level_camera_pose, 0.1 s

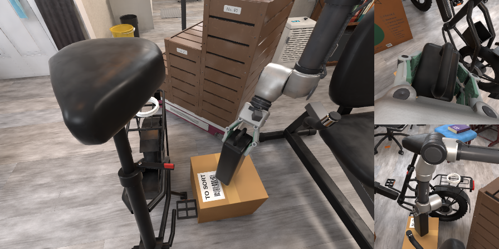R 173 496 349, -40 80 -45, -75 0 66, 74. Camera 1010, -1 74 67, 100 1 0
R543624337460580455425500566074

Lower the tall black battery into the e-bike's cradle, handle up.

R543624337461580454424500565064
